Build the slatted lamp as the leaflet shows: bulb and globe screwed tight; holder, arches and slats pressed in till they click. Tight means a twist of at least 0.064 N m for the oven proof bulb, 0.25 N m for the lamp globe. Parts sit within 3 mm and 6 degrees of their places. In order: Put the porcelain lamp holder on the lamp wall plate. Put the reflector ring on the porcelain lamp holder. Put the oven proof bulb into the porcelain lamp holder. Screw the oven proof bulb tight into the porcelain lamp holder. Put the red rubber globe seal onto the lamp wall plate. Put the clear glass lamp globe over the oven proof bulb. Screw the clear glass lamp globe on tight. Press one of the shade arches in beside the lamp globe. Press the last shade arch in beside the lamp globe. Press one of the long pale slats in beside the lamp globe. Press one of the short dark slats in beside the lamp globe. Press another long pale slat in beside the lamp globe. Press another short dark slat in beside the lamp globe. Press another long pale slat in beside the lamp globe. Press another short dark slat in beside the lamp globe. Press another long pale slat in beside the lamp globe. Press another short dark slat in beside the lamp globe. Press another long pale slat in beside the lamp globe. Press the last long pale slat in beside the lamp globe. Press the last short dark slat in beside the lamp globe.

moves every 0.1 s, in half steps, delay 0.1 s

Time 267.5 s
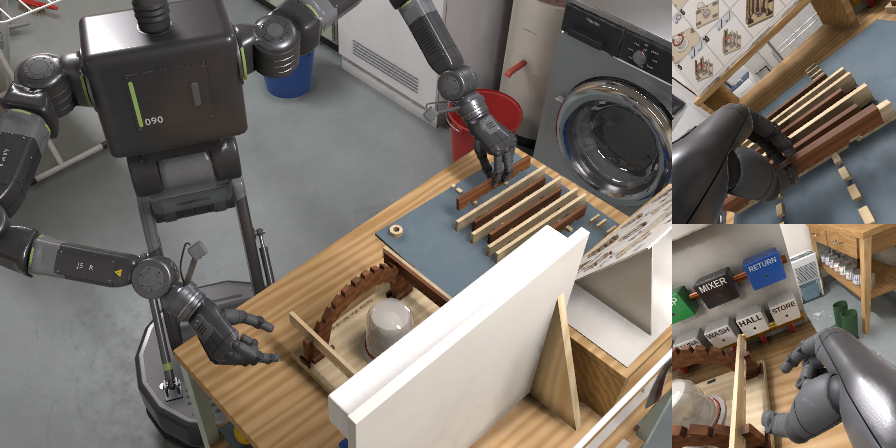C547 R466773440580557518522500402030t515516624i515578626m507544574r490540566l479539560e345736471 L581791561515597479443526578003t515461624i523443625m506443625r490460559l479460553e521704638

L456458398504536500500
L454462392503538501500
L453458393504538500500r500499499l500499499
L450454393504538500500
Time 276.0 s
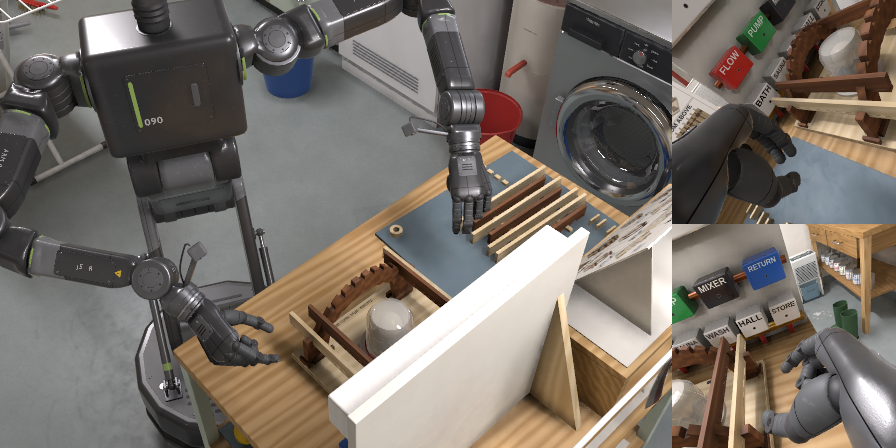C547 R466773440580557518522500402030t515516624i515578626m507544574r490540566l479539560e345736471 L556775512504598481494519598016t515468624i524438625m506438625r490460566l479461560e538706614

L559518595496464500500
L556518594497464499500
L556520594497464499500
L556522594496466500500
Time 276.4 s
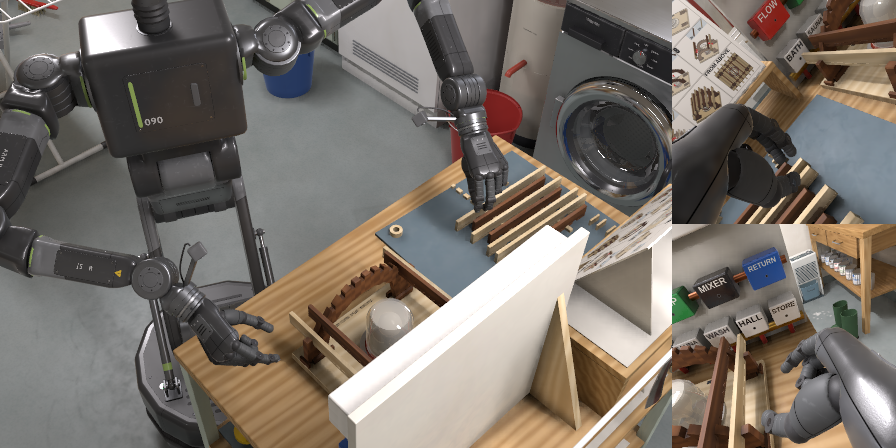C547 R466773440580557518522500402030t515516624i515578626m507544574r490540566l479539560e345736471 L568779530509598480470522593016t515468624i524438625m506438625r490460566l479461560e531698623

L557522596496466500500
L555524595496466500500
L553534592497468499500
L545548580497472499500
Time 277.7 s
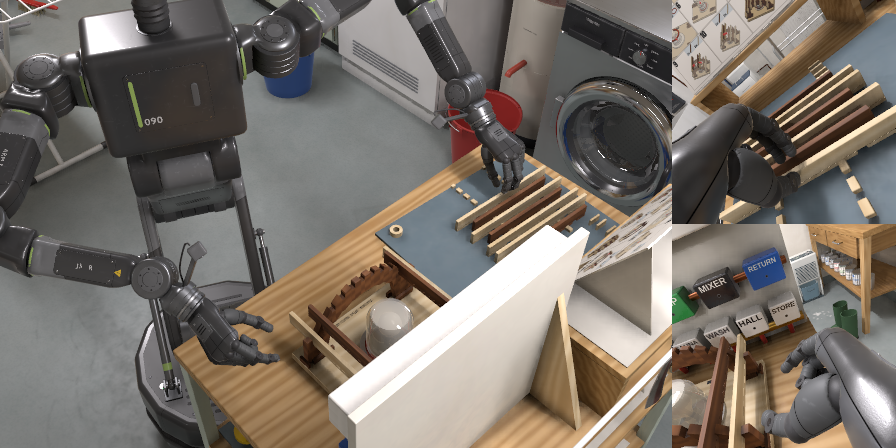C547 R466773440580557518522500402030t515516624i515578626m507544574r490540566l479539560e345736471 L585796559515597480440526576016t515468624i524438625m506438625r490460566l479461560e525707634

L500498496
hold
hold
hold
L499508498t500499500i500502500m500502500
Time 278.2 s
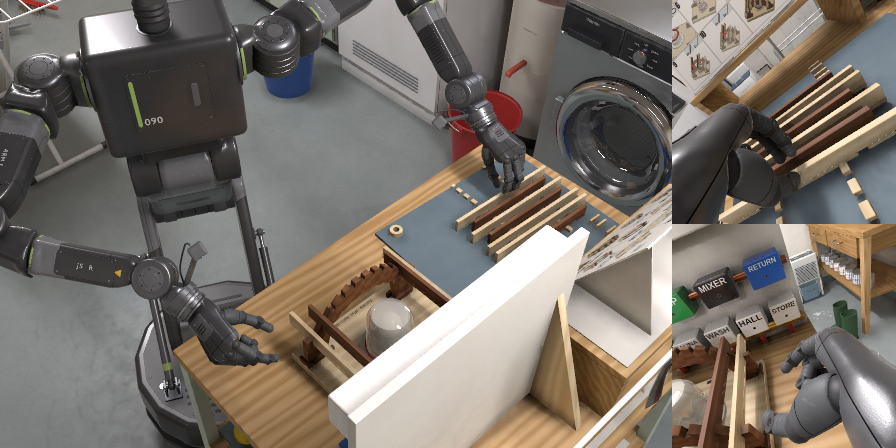C547 R466773440580557518522500402030t515516624i515578626m507544574r490540566l479539560e345736471 L586796558515597480440526576016t515468624i524438625m506438625r490460566l479461560e525707634

L500518500t500496499m500502499l500500499
L500522500t500499500i500501500m500501500l500501500
L498520501
L496520500
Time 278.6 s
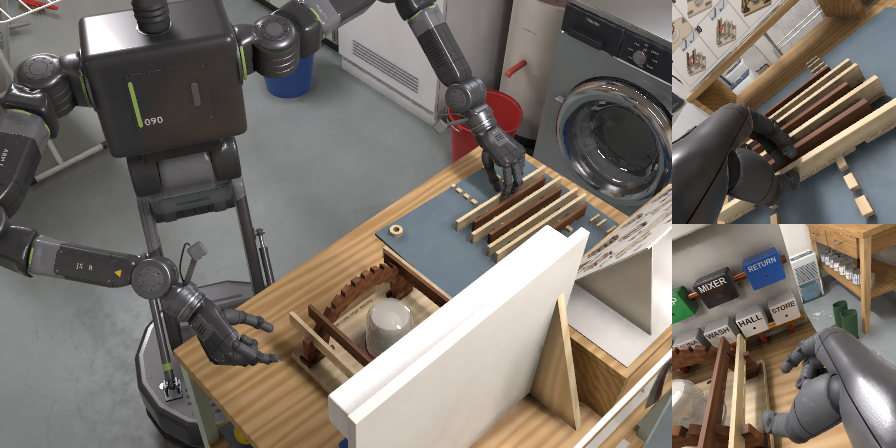C547 R466773440580557518522500402030t515516624i515578626m507544574r490540566l479539560e345736471 L586799559515597480440526576012t515466624i524439625m506439625r490460566l479461560e526710634

L494518501
L494510501l500499500
hold
L497504499
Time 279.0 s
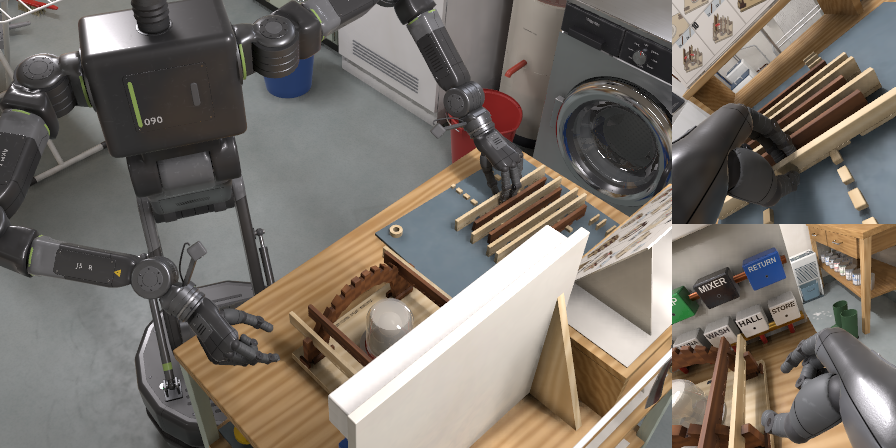C547 R466773440580557518522500402030t515516624i515578626m507544574r490540566l479539560e345736471 L586802559516596479440526576013t515467624i524439625m506439625r490460566l478461560e526713634

hold
hold
hold
Lt500497500i500502500m500503500
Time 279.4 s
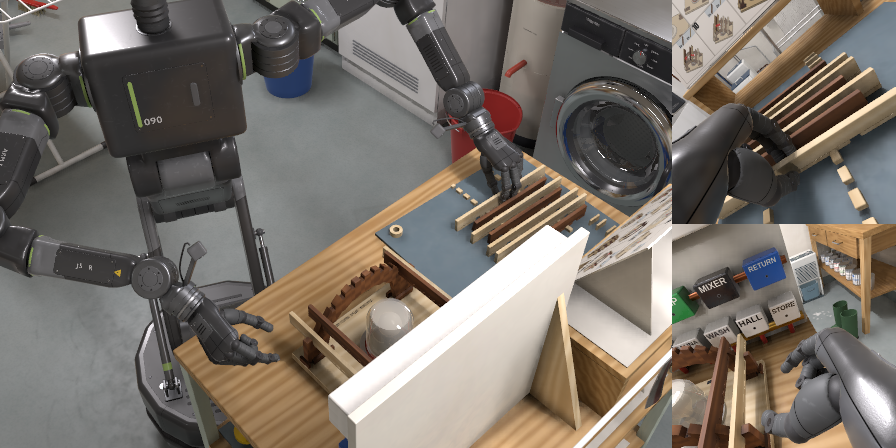C547 R466773440580557518522500402030t515516624i515578626m507544574r490540566l479539560e345736471 L586802559516596479440527576013t515467624i524439625m506439625r490460566l478461560e526713634

Lt500495500i500505500m500505500
Lm500505500
Lt500495500i500505500m499500500
Lt500497500i499500500m500499500
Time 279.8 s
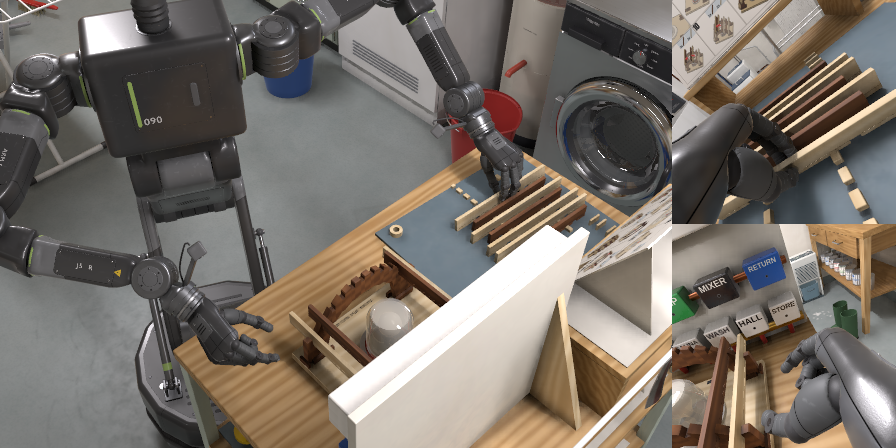C547 R466773440580557518522500402030t515516624i515578626m507544574r490540566l479539560e345736471 L586802559516596479440527576006t515463625i524442626m507442626r490460566l478461560e526713634

Lt501494498i499504499m500504499r500500499l501500499
Lt502488495i498507497m500508497r500500497l501500497
Lt502483493i498511496m499510496
Lr500500497l501500497
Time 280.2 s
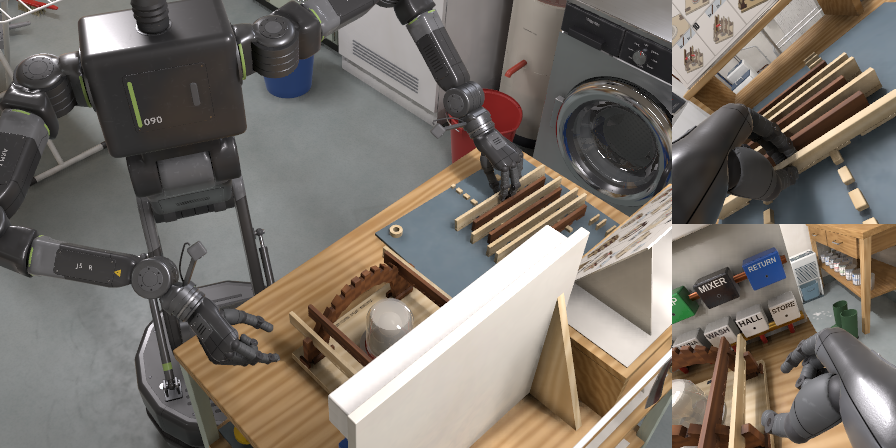C547 R466773440580557518522500402030t515516624i515578626m507544574r490540566l479539560e345736471 L586802559516596479440527576004t515461624i523443626m507443625r490460564l479461558e526713634

L496502500t502483493r500500497
L497496502l501500498
L497472502r500500497l500500498
L495442499m500509496l500500498
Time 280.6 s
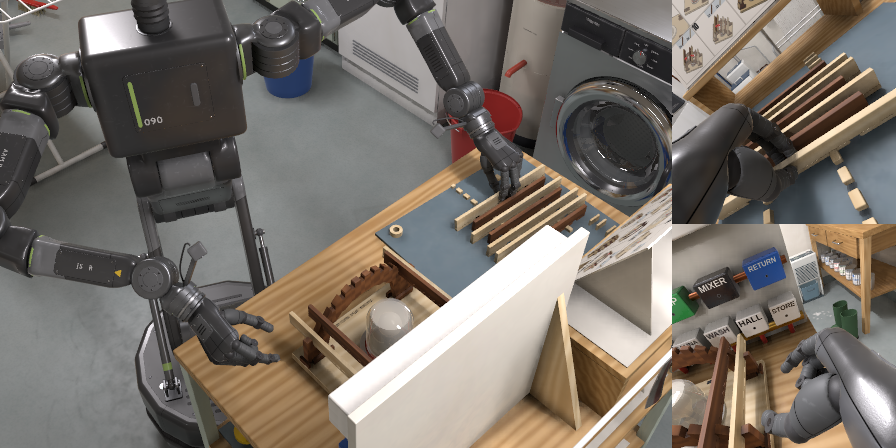C547 R466773440580557518522500402030t515516624i515578626m507544574r490540566l479539560e345736471 L586801559516597479441526576003t515461624i523443626m506443625r490460561l479461555e526713634

L486418473501508502500
L475414443503518501500t502484494r500499498l500499498
L461428416504528500500e510478482
L450444404504534500500e515488479
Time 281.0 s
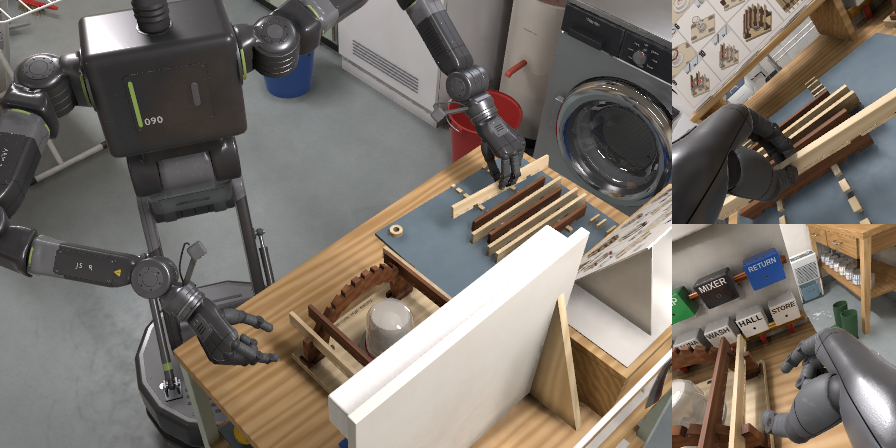C547 R466773440580557518522500402030t515516624i515578626m507544574r490540566l479539560e345736471 L583787553514597479446525581003t515461624i523443626m507443625r490460558l479460553e524704634

L444456398504538500500r500499498l500499499e522508475
L442458402504540500500e524518474
L443456401503538498500
L445456400503538501500r499498499l500499499
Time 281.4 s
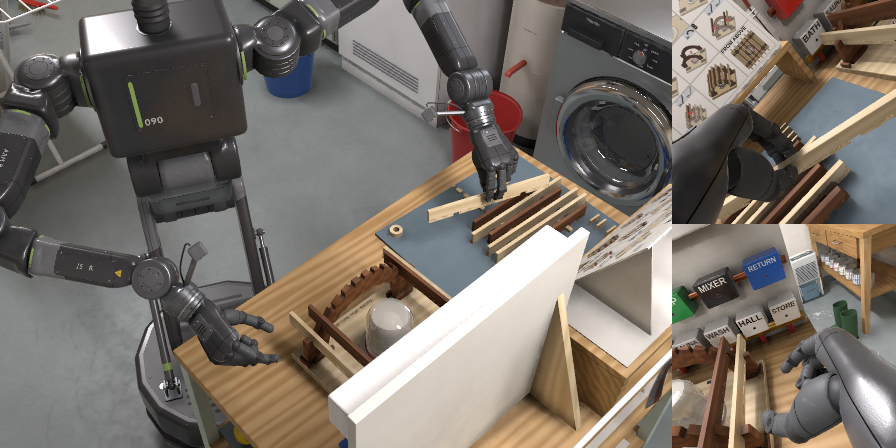C547 R466773440580557518522500402030t515516624i515578626m507544574r490540566l479539560e345736471 L572779534509598480469522592003t515461624i523443626m507443625r490459556l478459551e528703629

L447458399503538501500
L447458399504538500500
L446462402504538500500
L444464403504538500500
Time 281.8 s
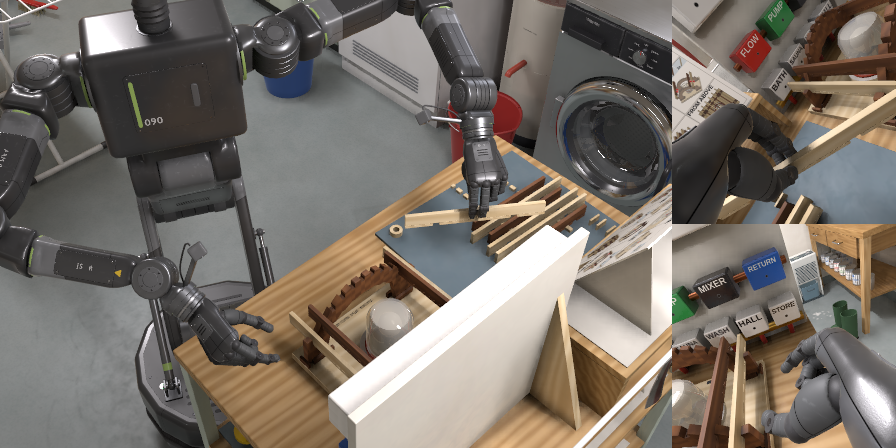C547 R466773440580557518522500402030t515516624i515578626m507544574r490540566l479539560e345736471 L562771514504598481493519598003t515461624i523443626m507443625r490457556l478458551e535708620

L440466403503538501500
L437464402502538499500
L432466406503538498500
L426472407504538500500
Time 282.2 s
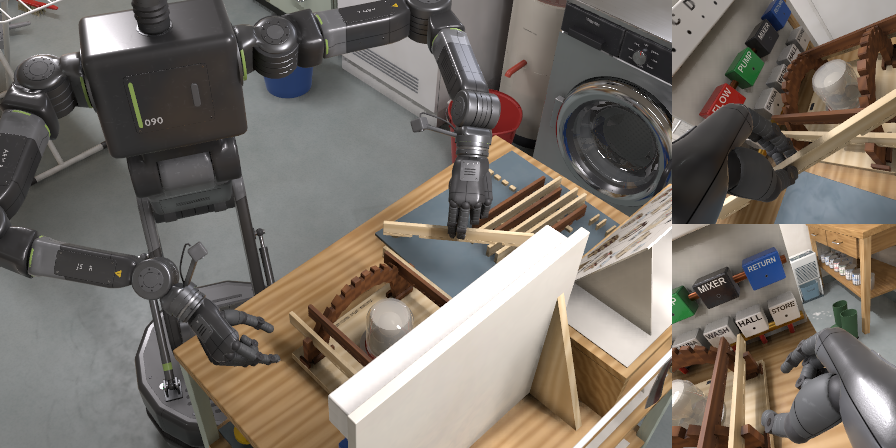C547 R466773440580557518522500402030t515516624i515578626m507544574r490540566l479539560e345736471 L550764495500599483519517597003t515461624i523443626m507443625r490457556l478458551e543716605

L422480409504538500500
L418484409504538500500
L417488412503538498500e501522385
L418490416503536498500
